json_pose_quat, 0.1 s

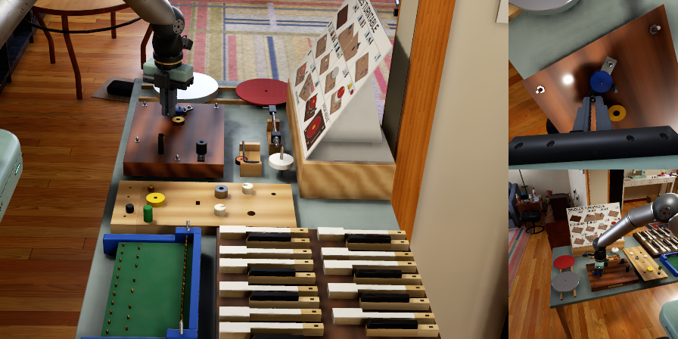R 435 412 825, 0 0 -100, 93 -38 0, 7. Base. Camera 542 -1275 1673, 5 86 -51, 100 -4 5
{"arm": {"position": [0.435, 0.412, 0.825], "rotation": [0.002, 0.830, 0.558, -0.002], "gripper": 0.007}, "base": [0.000, 0.000, 0.000]}

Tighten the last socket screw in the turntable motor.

{"arm": {"position": [0.432, 0.415, 0.825], "rotation": [0.001, 0.943, 0.332, -0.002], "gripper": 0.000}}
